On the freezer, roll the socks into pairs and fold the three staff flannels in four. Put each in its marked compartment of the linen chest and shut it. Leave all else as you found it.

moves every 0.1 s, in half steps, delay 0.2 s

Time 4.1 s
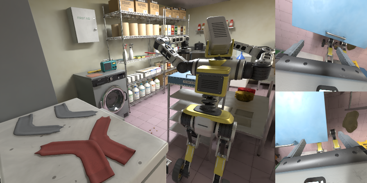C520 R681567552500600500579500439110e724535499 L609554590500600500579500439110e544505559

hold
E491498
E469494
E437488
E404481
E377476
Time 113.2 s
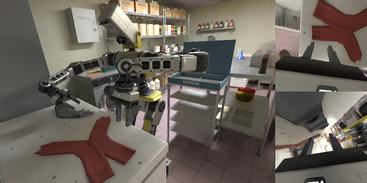C520 R399586442577564493526479594056e375539515 L480571363488598487427501569045e556521388

R507498502519520520500
R507500502519520523504
R510500502519520523500
R511500503521520522503
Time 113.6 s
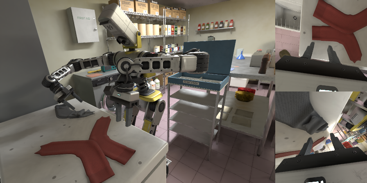C520 R400585443566575493542472587064e374534517 L480571363488598487427501569045e556521388

R508500503521520522500
R508500503521520522504e503464492
R510502502521522522500
R510504502518522522500
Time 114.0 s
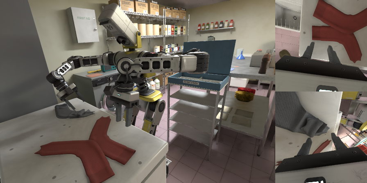C520 R402585443552586496559468574071e374528517 L480571363488598487427501569045e556521388

R510504502514524520500
R510502499508528520500
R511506500505530520500
R511506500505530520504
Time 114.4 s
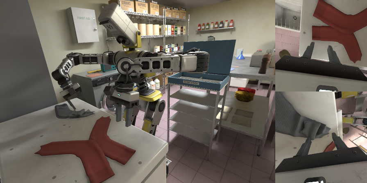C520 R404586444537593499576470558071e375522514 L480571363488598487427501569045e556521388

R508508500505530520500
R508510500508530520503
R508510500508528520500e513470479
R508512500505528520500
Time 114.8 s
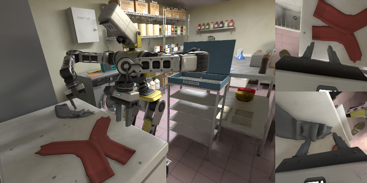C520 R407588444522597496590481538076e376517513 L480571363488598487427501569045e556521388

R507512502505530520500
R504516501505530520500
R501528501505526520500
R501538501504522516505
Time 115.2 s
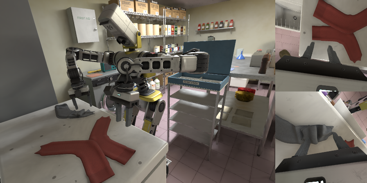C520 R408590444507600498598494516076e379511508 L480571363488598487427501569045e556522388

R500538500501516510500
R500530500500510506497
R500516500
hold
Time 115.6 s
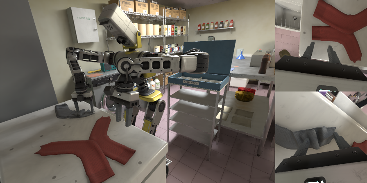C520 R408598444496600500600504502080e381511502 L480571363488598487427501569045e556522388

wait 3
R500502500
R500504500
R500506500
R500506500
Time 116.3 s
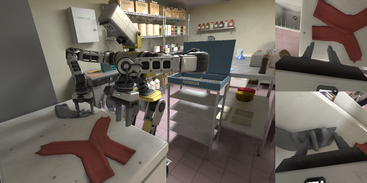C520 R408599444496600500600504501078e381512502 L480571363488598487427501569045e556522388

R500508500
R500508500
R500506500
R501506501500500500500
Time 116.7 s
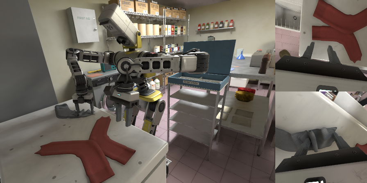C520 R408600444496600500600504501078e381513501 L480571363488598487427501569045e556522388

hold
hold
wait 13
R500506500500500500493
R499506501
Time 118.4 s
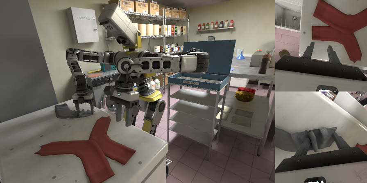C520 R408600444495600500600505501078e381513501 L480571363488598487427501569045e556522388

R496506501501500499493
hold
R496506501501500499494
R493506501
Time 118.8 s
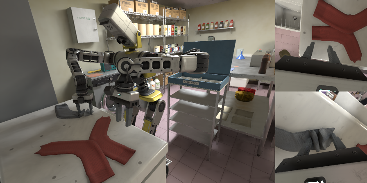C520 R408601444495600500600505501065e381513501 L480571363488598487427501569045e556522388

R493506501500500500493
R491508503
R493506501501500499494
R493506501
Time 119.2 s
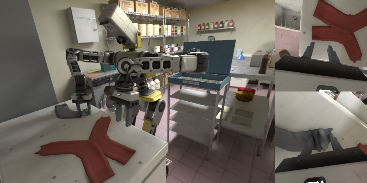C520 R407600444495600500600505501052e381513501 L480571363488598487427501569045e556522388

R494508503500500497493
R491506503
R494506503501500499494
R493508501
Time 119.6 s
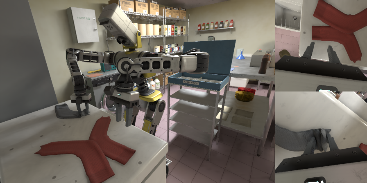C520 R405600444495600500600505500039e381513502 L480571363488598487427500569045e556522388

R493508501501500499493
R491506503
R494506503501500499494
R493508501
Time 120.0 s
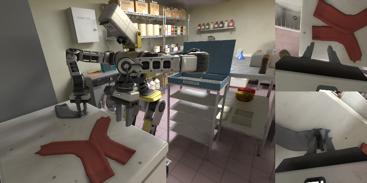C520 R404600444495600500600505500026e381513503 L480571363488598487427500569045e556522388

R493508501500500500493
R493506501
R494506503501500499495
R491506503
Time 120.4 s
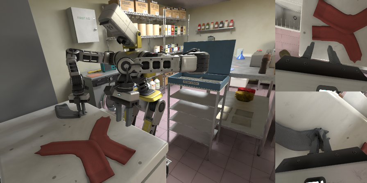C520 R402600444495600500600505500014e380513503 L480571363488598487427500569045e556522388

R491506503501500499491
R491508503
R493506501500500500500
R493506501
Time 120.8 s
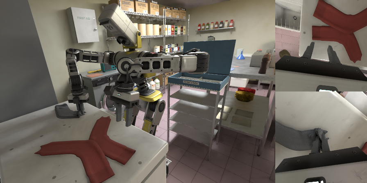C520 R401600444495600500600505500007e380514504 L480571363488598487427500569045e556522388

hold
hold
hold
hold
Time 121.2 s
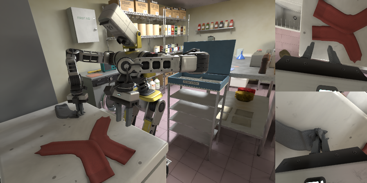C520 R400600444495600500600505501007e380514504 L480571363488598487427500569045e556522388

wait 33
R499498501500500494500
R496494501500502489500
R494486503500504480500
R493476501500504475500
R490472501499504470500
